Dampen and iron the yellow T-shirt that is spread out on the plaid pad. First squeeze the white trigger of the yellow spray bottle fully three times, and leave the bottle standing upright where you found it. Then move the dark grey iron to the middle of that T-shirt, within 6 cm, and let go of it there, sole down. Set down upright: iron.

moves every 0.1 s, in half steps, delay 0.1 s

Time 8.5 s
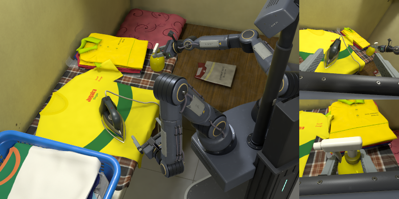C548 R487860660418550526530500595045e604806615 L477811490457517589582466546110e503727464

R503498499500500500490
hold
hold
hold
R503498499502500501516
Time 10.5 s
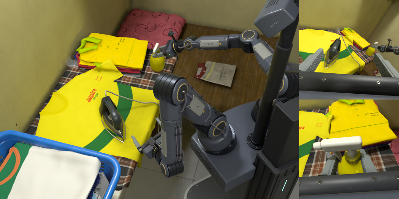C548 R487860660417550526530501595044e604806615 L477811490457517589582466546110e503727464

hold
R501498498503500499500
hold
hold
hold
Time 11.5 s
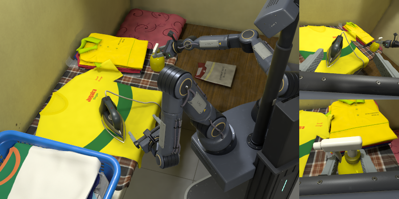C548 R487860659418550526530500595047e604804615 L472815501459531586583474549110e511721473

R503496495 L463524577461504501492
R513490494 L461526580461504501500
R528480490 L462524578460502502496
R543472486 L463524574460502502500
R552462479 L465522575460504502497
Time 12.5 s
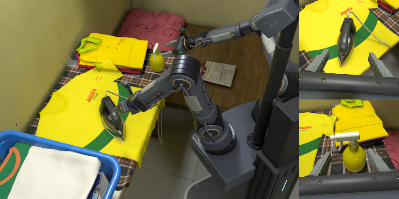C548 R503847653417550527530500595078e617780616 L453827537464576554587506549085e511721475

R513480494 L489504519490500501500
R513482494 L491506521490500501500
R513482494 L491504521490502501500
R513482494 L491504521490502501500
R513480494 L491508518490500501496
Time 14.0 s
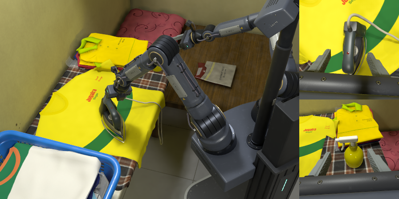C548 R509837651417550526530500595078e624771614 L437845559465591524589523540078e498731514

hold
L501498498500500500503
L501498498
hold
hold
L501498498500500500495
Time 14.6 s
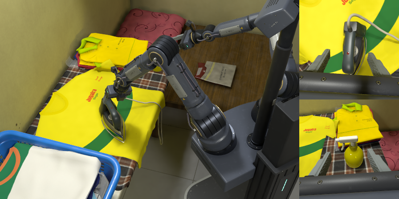C548 R509837651417550526530500595078e624771614 L437845559465591524589523540081e498731514

L501504498
L500520493
L498538489500500500485
L492556487
L488562492500500500492
L488556499
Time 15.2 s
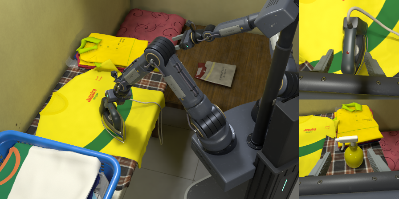C548 R509837651417550526530500595078e624771614 L436852558465591524589523540066e494735517

L489542505502500501494
L489532505
L492522504
L496510502
hold
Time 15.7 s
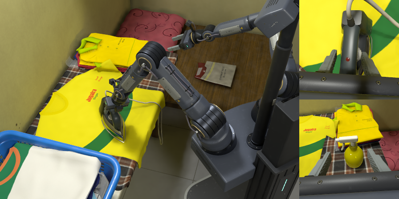C548 R509837651417550526530500595078e624771614 L433864559465590524588523540052e486743521

hold
L501498498500500500460
L501498498500500500460
L503498499500500500460
L503498499
L501498498500500500460
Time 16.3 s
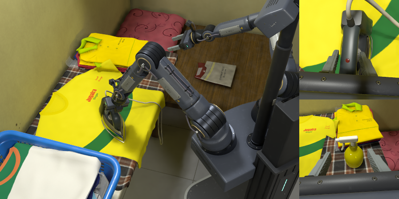C548 R509837651417550526530500595078e624771614 L433864559465590524588523540032e486743521

L501498498500500500490
L501498498500500500490
L501498498499500502490
hold
hold
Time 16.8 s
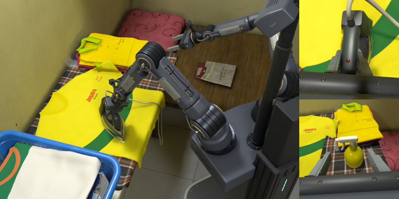C548 R509837651417550526530500595078e624771614 L433864559465590524588524540031e486743521

L501498498500500500500
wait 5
L501496498
hold
hold
hold
L491496511
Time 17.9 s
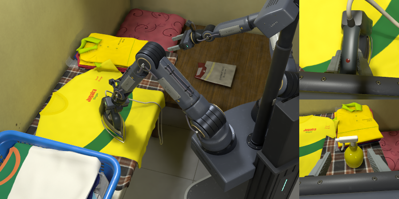C548 R509837651417550526530500595078e624771614 L433864559465591524589523540031e486743521

L479496524
L468496534
L467496536
L462496539
L458496542
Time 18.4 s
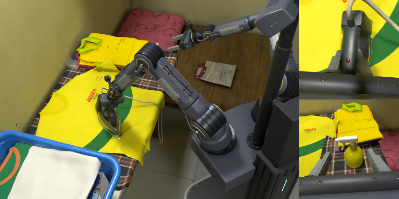C548 R509837651417550526530500595078e624771614 L426864566466591524589523540031e484748525

L456496545e484534521
L457496546e483534518
L461496541
L466496533
L481496521
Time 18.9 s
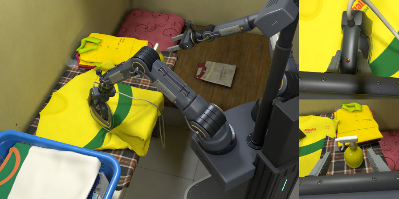C548 R509837651417550526530500595078e624771614 L414864577466591524589523540031e480756529

hold
hold
hold
hold
hold
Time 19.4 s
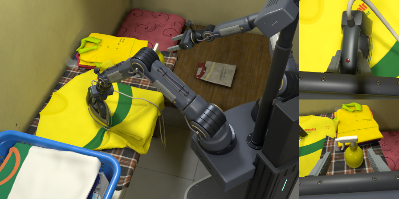C548 R509837651417550526530500595078e624771614 L414864578466591524589523540031e480757529

hold
hold
hold
hold
hold
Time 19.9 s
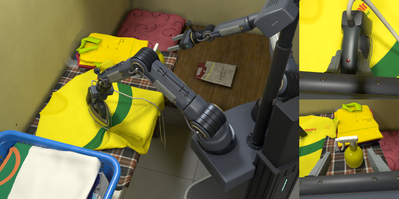C548 R509837651417550526530500595078e624771614 L414864578466591524589523540031e480757529

hold
hold
L500496500502500501540
hold
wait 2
L502498497
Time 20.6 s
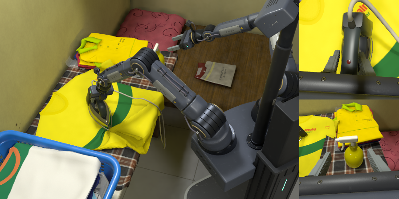C548 R509837651417550526530500595078e624771614 L413864579465591525589523540054e480757529

hold
hold
hold
L505490496
L513470492
L522446486
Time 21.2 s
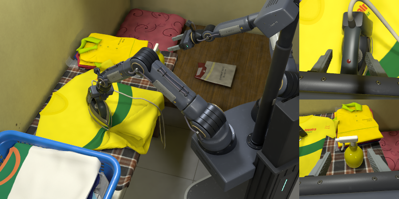C548 R509837651417550526530500595078e624771614 L414862578465590525589523540071e481754528

L529426481
L532414478
L532412478
L529418478
L523434484
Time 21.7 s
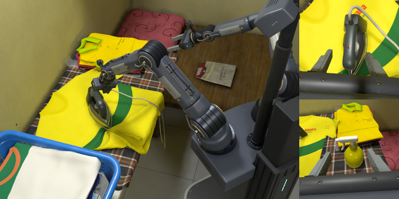C548 R509837651417550526530500595078e624771614 L421842573465590525588523540071e491738520

L514458490
L508480496
hold
hold
hold
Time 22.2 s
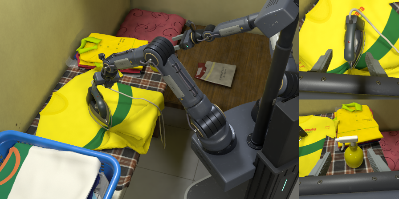C548 R509837651417550526530500595078e624771614 L424835571465590525589523540071e494735518

hold
hold
hold
hold
hold
